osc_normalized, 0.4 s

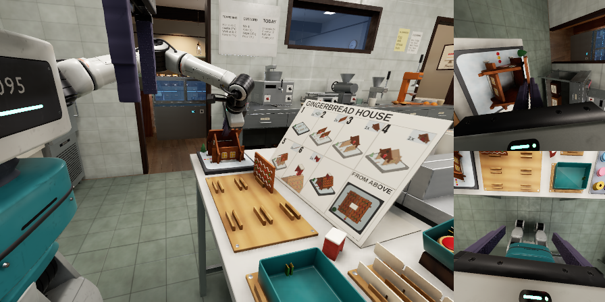R 303 36 1173, 0 0 -100, 0 -100 0, 128. L 507 492 983, -8 70 -71, -8 71 70, 5. Camera 382 -320 1193, 15 93 -33, 99 -16 2

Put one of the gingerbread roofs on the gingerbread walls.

[0.000, 0.000, 0.000, 0.000, 0.000, 0.000, -1.00, -0.002, -0.001, -0.014, 0.000, 0.000, 0.000, 0.92]
